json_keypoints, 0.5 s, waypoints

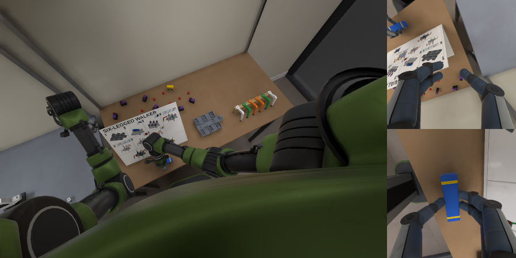R 312 98 46, 6 0 -100, 100 1 6, 23, tips 0 -20 145, 12 20 147, -12 20 147. L 511 361 325, -2 -4 -100, 40 92 -5, 31, tips 0 25 146, 12 -24 147, -12 -24 147. Base. Camera 88 -16 1006, 36 -12 -93, -32 -95 0
{"right": {"points": [305.7, 98.1, 166.0, 291.1, 98.1, 44.9, 333.9, 98.3, 47.4], "thumb": [0.0, -19.9, 144.7], "index": [11.5, 20.0, 146.5], "middle": [-11.5, 20.1, 146.6]}, "left": {"points": [513.2, 366.6, 444.6, 521.4, 384.7, 323.6, 501.2, 337.8, 326.0], "thumb": [0.0, 24.6, 145.7], "index": [11.5, -23.6, 146.6], "middle": [-11.5, -23.6, 146.6]}, "base": [0.0, 0.0, 0.000]}

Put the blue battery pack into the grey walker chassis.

{"right": {"points": [365.9, 51.2, 258.7, 365.2, 58.7, 138.1, 389.0, 43.5, 140.3], "thumb": [0.0, -6.4, 139.7], "index": [11.5, 8.7, 143.0], "middle": [-11.5, 8.8, 143.0]}, "left": {"points": [513.0, 366.3, 444.8, 521.3, 384.6, 323.8, 501.0, 337.5, 326.2], "thumb": [0.0, 24.5, 145.8], "index": [11.5, -23.0, 147.0], "middle": [-11.5, -23.0, 147.0]}}
